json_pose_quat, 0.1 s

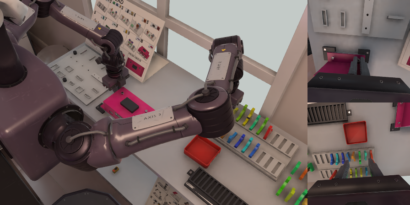R 570 -309 184, 0 0 -100, -1 100 0, 55. L 454 126 34, 0 0 -100, 100 1 0, 8. Base. Camera -73 -594 1038, 46 44 -77, 69 -73 0
{"right": {"position": [0.570, -0.309, 0.184], "rotation": [0.001, 0.007, -1.000, 0.001], "gripper": 0.055}, "left": {"position": [0.454, 0.126, 0.034], "rotation": [0.000, -0.705, -0.709, -0.002], "gripper": 0.008}, "base": [0.000, 0.000, 0.000]}

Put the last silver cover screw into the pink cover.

{"left": {"position": [0.454, 0.126, 0.030], "rotation": [0.000, -0.705, -0.710, -0.002], "gripper": 0.000}}
